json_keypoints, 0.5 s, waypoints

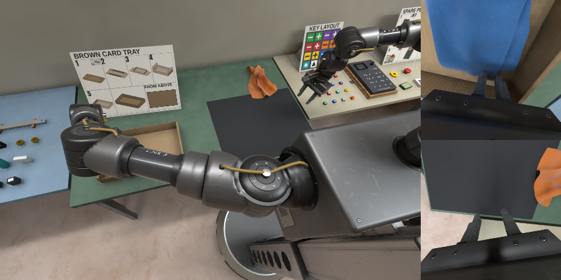R 493 -212 902, 0 9 -100, 93 37 3, 45. L 480 685 797, 17 -3 -99, -2 100 -3, 18. Base. Camera -11 393 1606, 46 -15 -88, -22 -97 4
{"right": {"points": [493.5, -222.7, 1021.2, 463.3, -224.4, 900.6, 523.7, -200.3, 902.7]}, "left": {"points": [460.0, 687.8, 915.5, 480.0, 703.8, 796.7, 480.8, 665.7, 797.8]}, "base": [0.0, 0.0, 0.000]}

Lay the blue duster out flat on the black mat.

{"right": {"points": [493.9, -222.0, 1021.3, 463.6, -223.7, 900.7, 524.1, -199.7, 902.8]}, "left": {"points": [460.3, 684.2, 913.1, 480.6, 692.1, 794.2, 481.0, 663.8, 795.8]}}
